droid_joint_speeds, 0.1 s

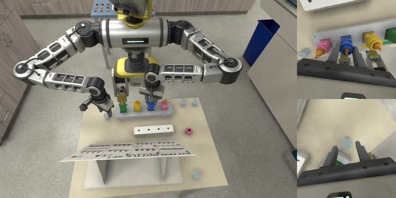R joints 72 54 -89 134 -108 87 118, 301 -171 900, 1 0 -100, -61 -80 0, 50. L joints 92 29 -102 133 -96 81 83, 270 68 937, 0 0 -100, -36 -93 0, 35. Torso joints 435. Base. Camera 747 8 1614, -59 6 -81, 7 100 2

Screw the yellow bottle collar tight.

[0.00, 0.00, 0.00, 0.00, 0.00, 0.00, 0.00, 0.54, 0.03, -0.01, -0.03, 0.00, 0.00, -0.03, -2.05, 0.76, 0.000, 0.000, 0.000, 0.00]
